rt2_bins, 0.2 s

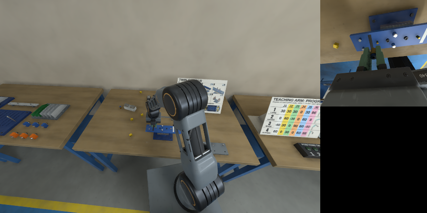R 454 119 133, 0 1 -100, -21 -98 0, 15. Base. Head -10 46. Camera 19 152 764, 68 -12 -72, -17 -98 0

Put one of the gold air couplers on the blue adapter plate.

0 127 121 120 129 128 125 254 128 128 128 128 128
